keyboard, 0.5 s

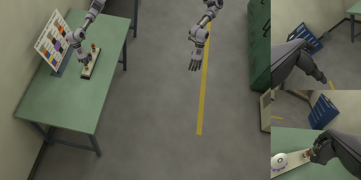R -360 1516 1131, -2 100 1, 55 2 -84, 37, tips 15 21 124, 23 72 125, 5 73 125, -11 40 66, -27 38 59. L 462 1372 1024, 0 100 0, 23 0 97, 96, tips 15 12 123, 26 -105 124, 5 -106 125, -16 -106 122, -40 -102 103. Base. Camera 1677, 3 87 50, 100 -3 0

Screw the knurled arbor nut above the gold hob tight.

R> a1 r1 w1 q41 x18 thumb 0 11 0 index -1 -8 0 middle 0 -7 0
